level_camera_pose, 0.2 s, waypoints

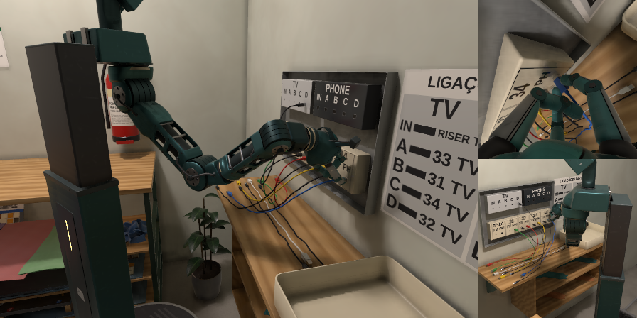R 277 269 713, 61 74 28, -70 67 -26, 24, tips 0 29 106, 13 7 153, -14 8 153. Base. Camera 493, 0 30 95, 100 -1 0
R569567428561574528430567474024t500500500i500500500m500500500 B500500500

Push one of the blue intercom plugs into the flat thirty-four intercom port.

R570567429561574528430567474032i509505500m493504500
